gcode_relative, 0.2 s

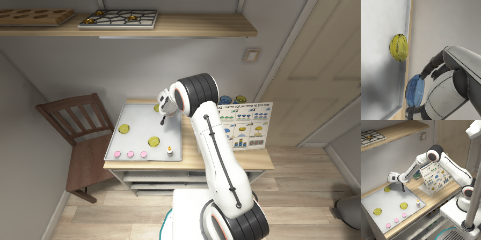R 802 218 84, 60 -45 -66, 67 74 9, 53, tips 22 15 176, 22 116 178, 9 64 89, -14 60 80, -31 60 72. Base. Head 0 50. Camera 19 158 828, 64 0 -77, 0 -100 0

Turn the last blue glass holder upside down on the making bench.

G91 G1 X10.7 Y-1.5 Z8.5 A3.4 B-5.0 C-4.3 S38.1
